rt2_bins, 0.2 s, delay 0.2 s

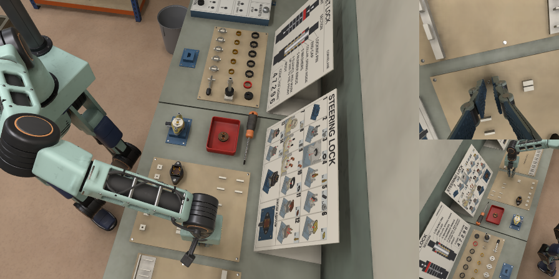R 650 -88 835, -1 0 -100, -92 -39 1, 15. Base. Camera 762 -244 1768, -24 42 -87, 87 50 0

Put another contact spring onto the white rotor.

0 128 128 128 128 128 128 227 128 128 128
